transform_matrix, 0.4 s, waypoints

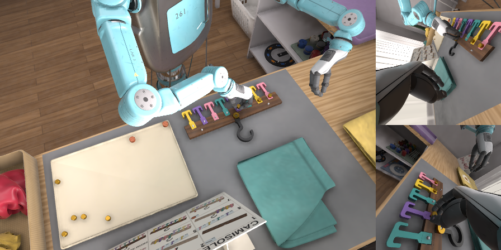R 418 -56 40, 0 0 -100, 74 67 0, 7, tips 15 35 124, 23 58 126, 6 56 125. L 634 97 147, 44 -25 -86, 34 94 -10, 10, tips 15 -34 124, 21 -59 125, 4 -59 125. Base. Camera 651 -587 880, -34 35 -87, 77 63 -5
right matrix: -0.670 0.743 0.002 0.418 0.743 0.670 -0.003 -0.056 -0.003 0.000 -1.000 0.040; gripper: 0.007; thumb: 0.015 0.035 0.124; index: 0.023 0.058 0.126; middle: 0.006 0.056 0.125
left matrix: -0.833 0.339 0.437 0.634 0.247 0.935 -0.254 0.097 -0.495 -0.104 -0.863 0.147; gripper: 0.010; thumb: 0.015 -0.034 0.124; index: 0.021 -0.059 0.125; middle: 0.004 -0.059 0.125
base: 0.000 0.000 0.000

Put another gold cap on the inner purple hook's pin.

right matrix: -0.670 0.742 0.004 0.419 0.742 0.670 -0.002 -0.056 -0.004 0.002 -1.000 0.035; gripper: 0.000; thumb: 0.016 0.045 0.121; index: 0.022 0.052 0.124; middle: 0.006 0.051 0.124
left matrix: -0.833 0.339 0.437 0.634 0.247 0.935 -0.254 0.097 -0.494 -0.104 -0.863 0.147
